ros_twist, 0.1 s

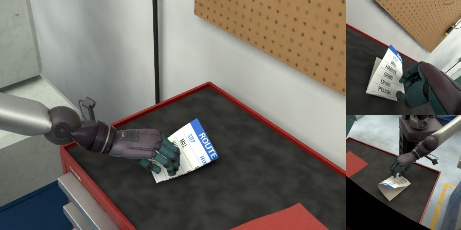R 418 -269 21, 9 -46 -89, 16 -87 47, 20, tips 16 32 124, 21 66 125, 4 67 126, -12 67 122, -28 69 110. Camera -316 -375 720, 79 9 -60, 13 -99 1

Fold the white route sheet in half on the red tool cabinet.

twist: {linear: {x: 0.003, y: -0.002, z: 0.000}, angular: {x: 0.37, y: 0.04, z: 0.00}}
gripper: {position: 0.045}
thumb: {thumb_x: 0.000, thumb_y: -0.014, thumb_z: 0.000}
index: {index_x: 0.000, index_y: 0.000, index_z: 0.000}
middle: {middle_x: 0.000, middle_y: 0.000, middle_z: 0.000}
ring: {ring_x: 0.000, ring_y: 0.000, ring_z: 0.000}
little: {little_x: 0.000, little_y: 0.000, little_z: 0.000}
